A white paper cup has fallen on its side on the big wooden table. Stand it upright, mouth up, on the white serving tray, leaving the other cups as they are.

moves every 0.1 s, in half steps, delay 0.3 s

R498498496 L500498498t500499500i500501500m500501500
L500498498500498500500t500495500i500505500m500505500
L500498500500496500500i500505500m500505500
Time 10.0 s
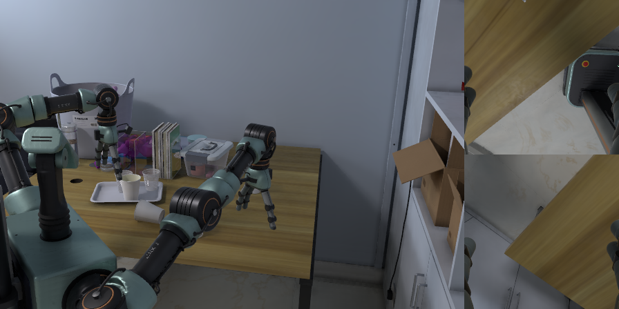C520 R525665592500600498444502583126t500425646i512574647m488574647e485632528 L408652641498600500556501417126t500575645i512426647m488426647e340605605

L502498502500490500500t500495500i500505500m500505500
L504500506500486500500t500496500i500504500m500504500
L507502512502480500500t500496500i500504500m500504500
L509504517502476500500t500498500i500500499m500500499
L511506519500472500500t500492502i500507501m500507501
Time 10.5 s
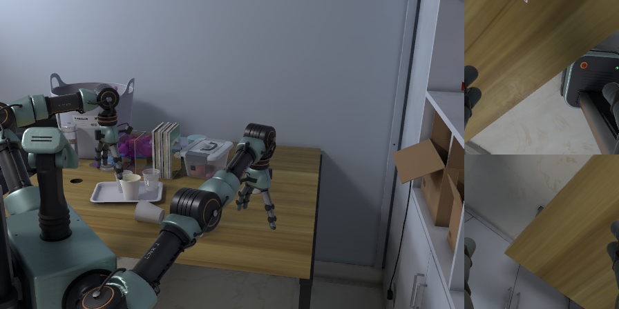C520 R525665592501600498444502583126t500425646i512574647m488574647e485633528 L409652641498600500560501420120t500569646i512432647m488432647e340605605

L513506521500468500500t500499500i500501500m500501500
L513506523500464500500t500492502i500508502m500508502
L512506525502464500500t500503499i500498500m500498500
L514508525502462500500
L514508527502462500500i500496499m500496499
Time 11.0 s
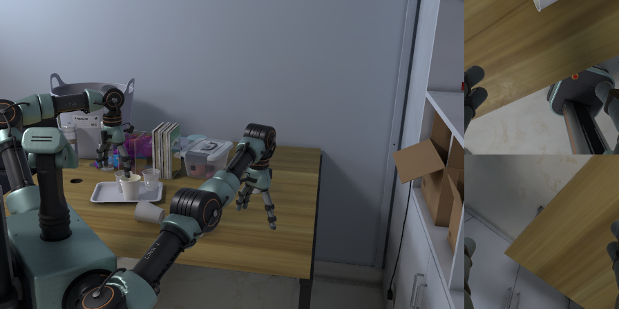C520 R525665592501600498444502583126t500425646i512574647m488574647e485633528 L412654647498600499578501437109t500563647i512437647m488437647e344604607

L516508527500460498500
L516506527500462498500
L514506525500462500500
L512504525502464500500
L513504523502468500500
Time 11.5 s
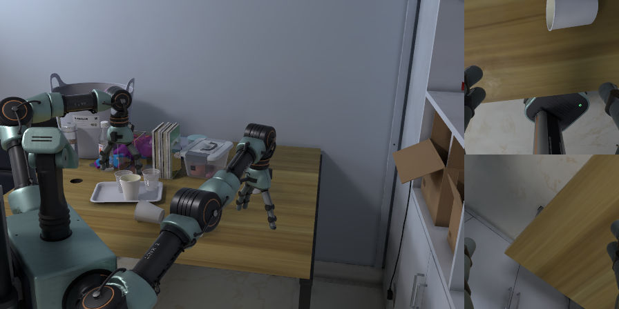C520 R526665592501600498444502583126t500425646i512574647m488574647e485633528 L416657654499600499594501467113t500566646i512436647m488436647e350602609

L511504521502470500500
L509504517500474500500
L507502512500478500500
L505502508500484500500
L504500504502490498500
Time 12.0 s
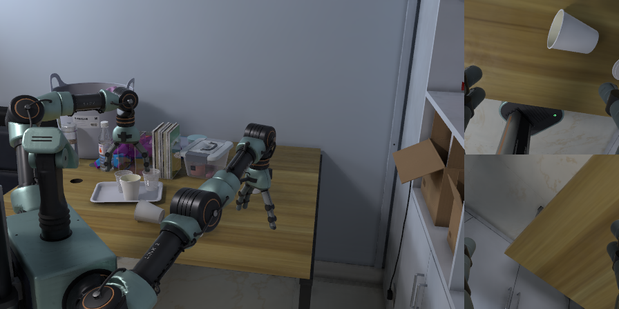C520 R526665592501600498444502583126t500425646i512574647m488574647e485632528 L420658660498600499600502496113t500566646i512435647m488435647e357601611

L502500500502494498500
hold
hold
hold
hold
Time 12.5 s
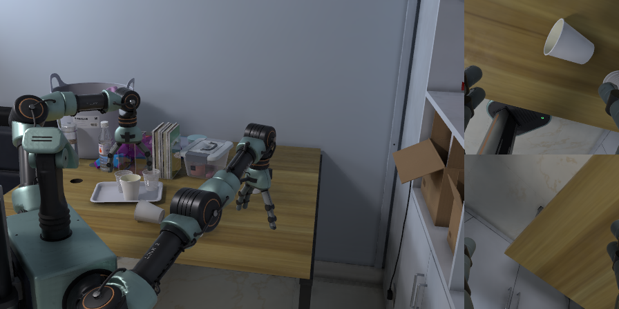C520 R525665592501600498444502583126t500425646i512574647m488574647e485632528 L421659663499600499600501507113t500566646i512435647m488435647e359601612

hold
L498496496
L498494494
hold
hold
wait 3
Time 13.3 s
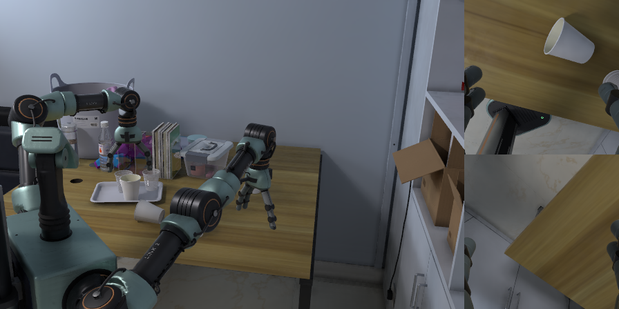C520 R526665592500600498444502583126t500425646i512574647m488574647e485632528 L421659662499600499600501507113t500566646i512435647m488435647e359601612

R498496494e500494500 L498500498
R498492494e500490500
R498488496e498490498
R498488496e498490498
R498486496e498488498
R498482494e500486500
R498478496e502484500 Le501488508
R498476496e502482500
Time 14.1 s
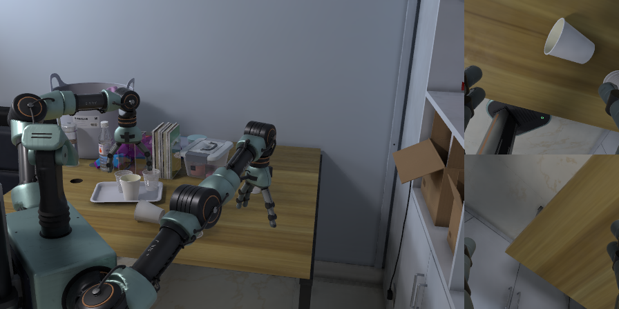C520 R526663592500600498444502583126t500425646i512574647m488574647e485630528 L421659662499600499600501507113t500566646i512435647m488435647e358600613

R498474496e500478500 Le499486510
R496474494e500476500 Le499486512
R496472494e500474500 L500498496500500500500e501484510
R498468494e500472500 Le501482512
R498464496e502468500 Le499480514
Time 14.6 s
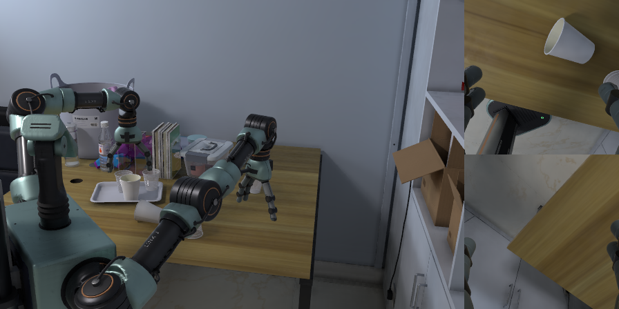C520 R526658592500600498444502583126t500425646i512574647m488574647e485625528 L421659662499600499600501507113t500566646i512435647m488435647e357597615

R498464496e502468500 L498498498500500500500e497480516
R498462496e500466500 Le497480516
R498460494e500464500 Le499480516
R498458494e500462500 Le499478516
R498458494e500460500 Le499478516
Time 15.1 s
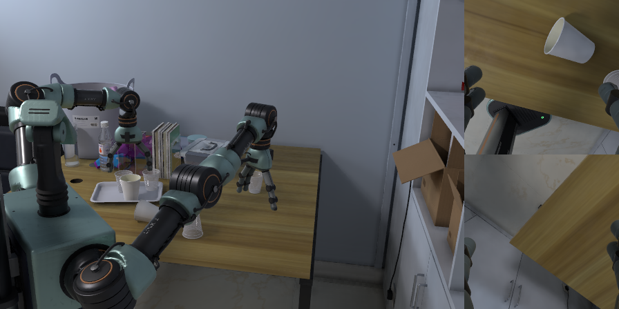C520 R526649592500600498444502583126t500425646i512574647m488574647e485616528 L421659662499600499600501507113t500566646i512435647m488435647e356593618

R498456496e500458500 Le499478516
R498454496e500458500 Le499476516
R496452496e500456500 Le501476516
R496454494e500458500 Le501476516
R498452494e502460500 Le503476514
